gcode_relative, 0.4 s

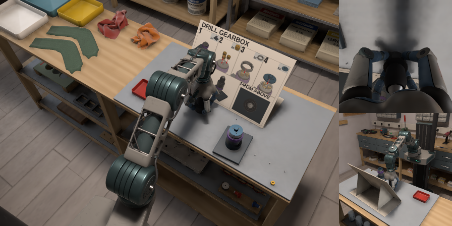R 704 130 45, 0 0 -100, 60 80 0, 52, tips 0 -35 156, 35 0 157, 0 36 157, -35 0 157. Camera 13 -276 1063, 46 39 -80, 59 -81 -6

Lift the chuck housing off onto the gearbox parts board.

G91 G1 X0.0 Y-0.5 Z-7.9 A0.0 B0.0 C0.0 S54.0
M100 (thumb) 0.0 -24.1 9.0
M100 (index) 35.2 1.0 15.1
M100 (middle) -3.0 37.2 17.0
M100 (ring) -37.2 1.0 17.0
